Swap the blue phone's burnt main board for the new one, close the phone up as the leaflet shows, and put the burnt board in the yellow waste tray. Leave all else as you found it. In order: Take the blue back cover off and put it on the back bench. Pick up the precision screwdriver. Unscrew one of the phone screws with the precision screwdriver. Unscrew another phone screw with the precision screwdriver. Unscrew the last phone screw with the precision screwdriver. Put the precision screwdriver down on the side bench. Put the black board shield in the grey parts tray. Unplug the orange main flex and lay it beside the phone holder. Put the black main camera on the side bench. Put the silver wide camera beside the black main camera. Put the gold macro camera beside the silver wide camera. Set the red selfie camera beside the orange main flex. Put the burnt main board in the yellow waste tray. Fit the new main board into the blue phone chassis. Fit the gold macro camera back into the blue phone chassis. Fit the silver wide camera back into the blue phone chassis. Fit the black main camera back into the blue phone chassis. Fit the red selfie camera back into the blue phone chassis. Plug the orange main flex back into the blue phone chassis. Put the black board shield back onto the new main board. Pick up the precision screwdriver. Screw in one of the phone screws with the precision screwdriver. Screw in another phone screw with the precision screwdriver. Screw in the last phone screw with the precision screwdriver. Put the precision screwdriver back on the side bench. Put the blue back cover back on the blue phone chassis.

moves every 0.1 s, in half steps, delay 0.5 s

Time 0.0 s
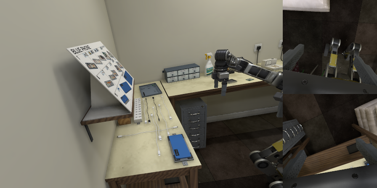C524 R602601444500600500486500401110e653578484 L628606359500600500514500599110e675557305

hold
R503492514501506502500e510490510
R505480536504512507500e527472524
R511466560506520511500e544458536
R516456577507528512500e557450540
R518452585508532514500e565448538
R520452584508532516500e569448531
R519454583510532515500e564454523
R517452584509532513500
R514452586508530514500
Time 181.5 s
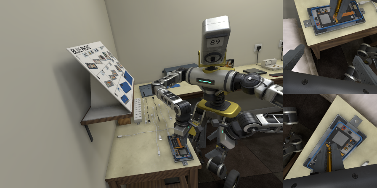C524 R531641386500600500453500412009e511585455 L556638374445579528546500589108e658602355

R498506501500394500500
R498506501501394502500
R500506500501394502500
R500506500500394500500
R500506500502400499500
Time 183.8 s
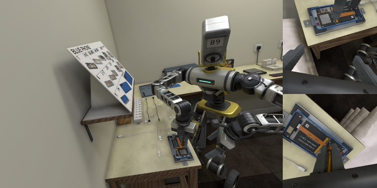C524 R531640386500600500569500428009e511585456 L556638374445579528546500589108e658602355

R500500500500604500500
R498500501500606500500
R500500500500606500500
R500500500498604501500
R500502500498604501500
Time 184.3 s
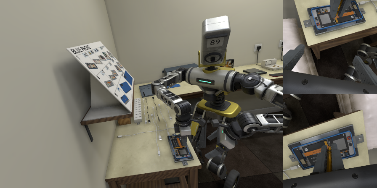C524 R531640386500600500476500403009e511584455 L556638374445579528546500589108e658602355

R500502500500604500500
R500500500500604500500
R499500498500606500500
R500500500500606500500
R500500500500604500500
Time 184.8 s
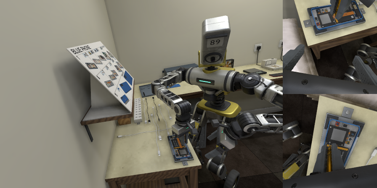C524 R531640387500600500405500469009e510584456 L556638374445579528546500589108e658602355

R500498500500604500500
R500498500500606500500
R501500502500606500500
R501500502500604500500
R500500500500604500500
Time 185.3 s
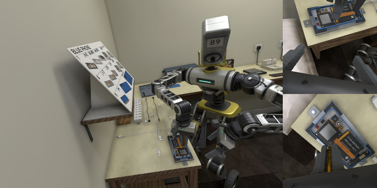C524 R531640386500600500423500564009e511583455 L556638374445579528546500589108e658602355

R500500500500606500500
R500500500500606500500
R500500500500596500500
R499500498500560500500
hold
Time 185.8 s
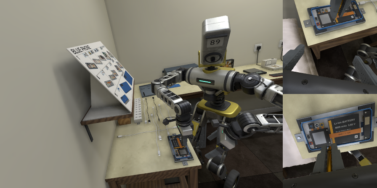C524 R532640387500600500513500599009e511583456 L556638374445579528546500589108e658602355

hold
hold
R501500502
R501502502
R501504502
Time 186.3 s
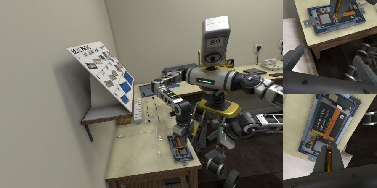C524 R531640386500600500579500562009e511582455 L556638374445579528546500589108e658602355

R501506502500494500500
R500504500500456500500
R500506500500416500500
R500506500500398500500
R500506500500394500500
R500506500502392499500
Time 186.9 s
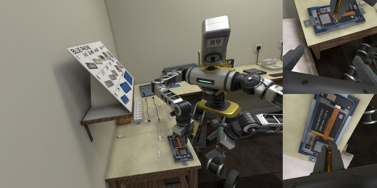C524 R532641387500600500578500562009e511582456 L556638374445579528546500589108e658602355

R500506500502392499500
R500506500500394500500
R501506502500394500500
R501506502500392500500
R501506502502392499500
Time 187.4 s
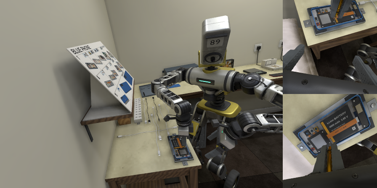C524 R531641387500600500497500600009e511583456 L556638374445579528546500589108e658602355

R501506502502394499500
R501506502502394499500
R501506502502394499500
R501506502502394499500
R501506502500392500500
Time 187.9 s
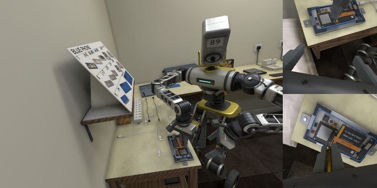C524 R531641387500600499419500558009e510584456 L556638374445579528546500589108e658602355

R501506502500392500500
R501506502502394499500
R501506502502394499500
R501506502502392499500
R501506502502392499500
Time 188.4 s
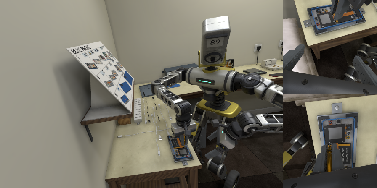C524 R531641386500600500407500462009e510584456 L556638374445579528546500589108e658602355

R501506502503394501500
R501506502501394502500
R499506503500394500500
R499506503502394499500
R498506501502392499500
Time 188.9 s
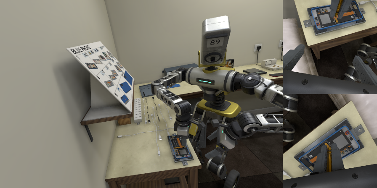C524 R531641386500600499484499401009e510585456 L556638374445579528546500589108e658602355

R498506501503392501500
R500506500503394501500
R500506500501402502500
R500506500500438500500
hold
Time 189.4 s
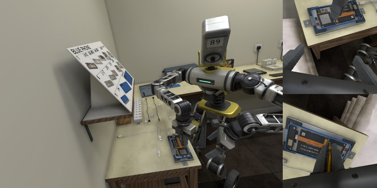C524 R532641386500600499575500434009e510585456 L556638374445579528546500589108e658602355

hold
R500506500500498500500
hold
hold
R500504500
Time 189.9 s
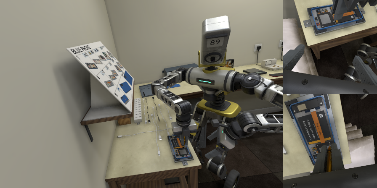C524 R532641387500600500600500505009e510585456 L556638374445579528546500589108e658602355

R500502500
R500500500
R500498500500508500500
R500498500500546500500
R500498500500586500500
R500498500500602500500
R500500500500604500500
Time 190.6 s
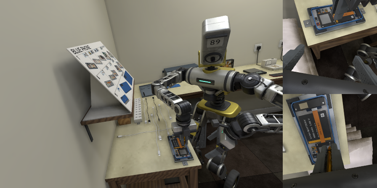C524 R532641387500600500600500506009e510585456 L556638374445579528546500589108e658602355

R501500502499604498500
R501500502499604498500
R498500501500606500500
R497500499500606500500
R500500500500606500500
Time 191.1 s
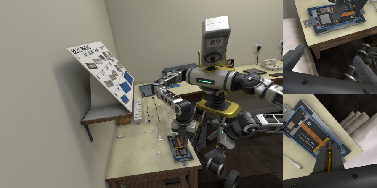C524 R532640387499600500577500437009e511585456 L556638374445579528546500589108e658602355

R500500500500606500500
R500500500500604500500
R500500500500604500500
R500500500500606500500
R500500500500606500500
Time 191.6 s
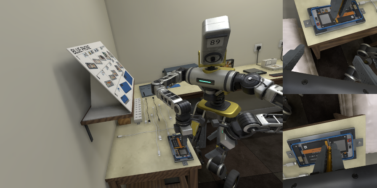C524 R531640387500600500487500401009e510584456 L556638374445579528546500589108e658602355

R500502500500606500500
R500502500500606500500
R500500500500604500500
R500498500500604500500
R500500500500606500500
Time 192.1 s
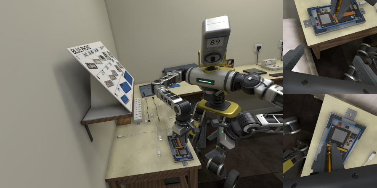C524 R531640387500600500409500458009e510584456 L556638374445579528546500589108e658602355

R500500500500606500500
R500500500500606500500
R500500500500606500500
R500500500500604500500
R500498500500604500500
